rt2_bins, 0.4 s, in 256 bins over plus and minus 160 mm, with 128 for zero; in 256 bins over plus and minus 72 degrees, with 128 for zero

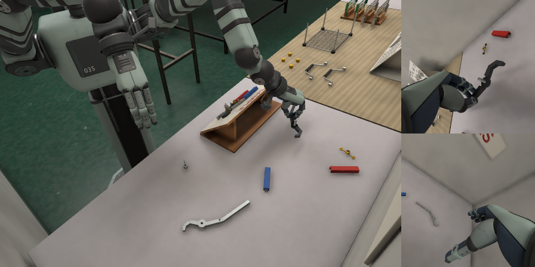R 550 73 331, 0 0 -100, 100 0 0, 81, tips 13 -10 103, 18 89 104, 3 89 105, -11 90 102. L 481 519 67, -8 9 -99, -43 -90 -4, 4, tips 12 -31 104, 21 -47 105, 4 -48 105, -8 -35 47. Base. Camera 1021 40 675, -69 21 -69, 38 92 -11

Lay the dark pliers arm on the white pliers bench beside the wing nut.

0 128 127 128 128 128 128 0 128 128 128 128 128 128 128 128 128 128 128 128 138 54 170 128 128 108 255 127 128 128 127 128 127 128 129 127 128 127 127 128 128 128
